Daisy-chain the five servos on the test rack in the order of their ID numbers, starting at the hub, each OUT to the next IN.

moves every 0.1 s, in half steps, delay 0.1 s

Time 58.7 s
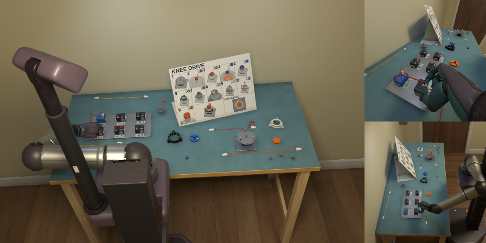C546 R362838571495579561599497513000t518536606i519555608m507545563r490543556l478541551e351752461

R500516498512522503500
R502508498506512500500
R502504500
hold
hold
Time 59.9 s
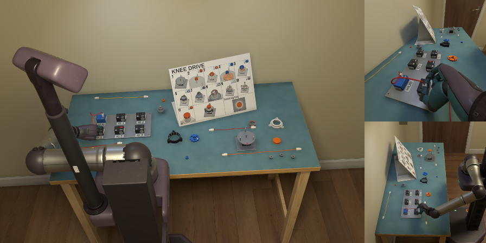C546 R363841575502574567600497501000t518536606i519555608m507545563r490543556l478541551e350761464

R503502512
R504504506
R502504500
R500504498
R500504498
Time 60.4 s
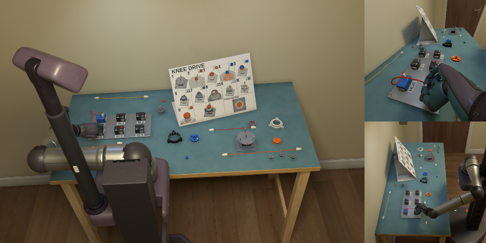C546 R363841578502574567600496501000t518536606i519555608m507545563r490543556l478541551e350763466

R500504500
R500504500
Rt500506498i501493496
Rt500507497i501492495
Ri502491494
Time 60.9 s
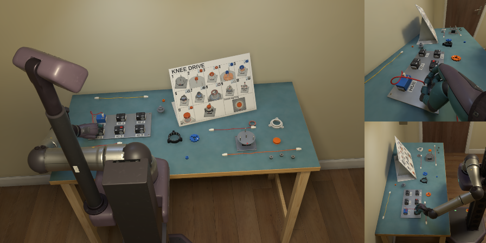C546 R363842578502574567600496501000t518536606i519555608m507545563r490543556l478541551e350763466

Rt501509496i502490494
Rt501510495i502489493
Rt501511495
hold
Rt501508496i499492494
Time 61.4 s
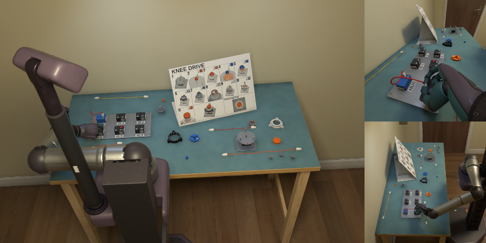C546 R363842578502574567600496501000t518536606i521555608m507545563r490543556l478541551e350763466

Rt500509495i498490494
R502502500t501512493i499488491
R502504500500492500500t502514492i501486490
R502506500500480500500t502516491i501484489
R502506498500484500500t503517489i503482487
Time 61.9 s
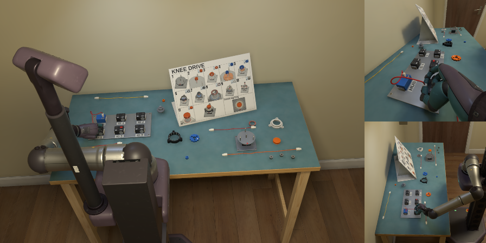C546 R363842578501574567600496502000t517537606i520555608m507545563r490543556l478541551e350764466

R500506496500500500500
R500506498500514500500
hold
hold
hold
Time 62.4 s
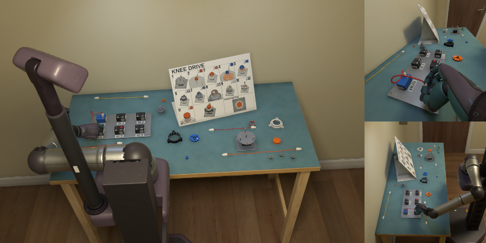C546 R363843578501574567600496503000t518537606i519555608m507545563r490543556l478541551e350764466

hold
R498506498500514500500
R498506498500524500500
R500508500500512500500
R500508500500486500500
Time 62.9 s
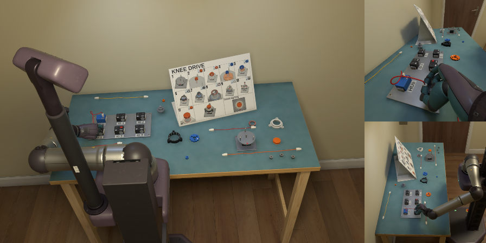C546 R363843578504574567600496499000t518537606i519555608m507545563r490543556l478541551e351765468

R502510498500466502500
R502510498500462502500
R500510498500484502500
R498510498500510500500
R498510500500532500500
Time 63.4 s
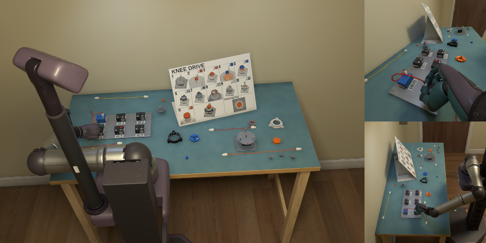C546 R363843578495574567599497511000t519537605i519555608m507545563r490543556l478541551e350763464

R498512500500538500500
R498512500498516500500
R500514500498490500500
R502514500498472500500
R500514500500472500500
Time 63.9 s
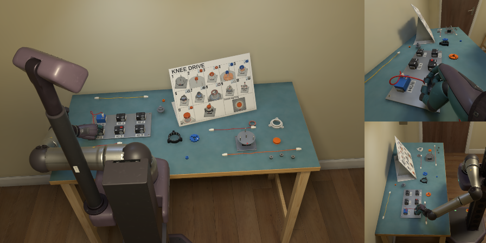C546 R363843578506574567600496495000t519537605i519555608m507545563r490543556l478541551e351765468

R500508500500488500500
R498506500500504500500t500517491
R498506500500510500500
hold
hold
